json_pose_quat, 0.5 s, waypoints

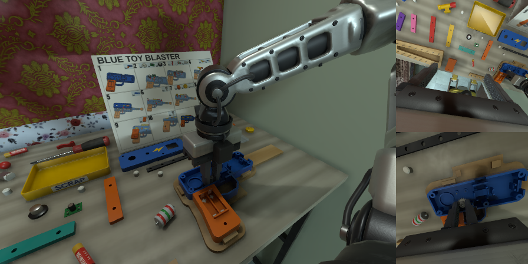R 318 -231 32, 0 0 -100, -9 -100 0, 15. L 386 120 301, 0 0 -100, 0 -100 0, 109. Base. Head -35 30. Camera 114 -52 308, 71 -50 -50, -57 -82 0
{"right": {"position": [0.318, -0.231, 0.032], "rotation": [0.000, 0.999, -0.044, -0.001], "gripper": 0.015}, "left": {"position": [0.386, 0.120, 0.301], "rotation": [0.001, 1.000, 0.001, 0.000], "gripper": 0.109}, "base": [0.000, 0.000, 0.000], "head": [-0.613, 0.525]}

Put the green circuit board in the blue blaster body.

{"right": {"position": [0.318, -0.237, 0.114], "rotation": [-0.002, 0.999, -0.044, -0.001]}, "left": {"position": [0.402, 0.092, 0.226], "rotation": [0.000, 1.000, 0.001, 0.001], "gripper": 0.025}}
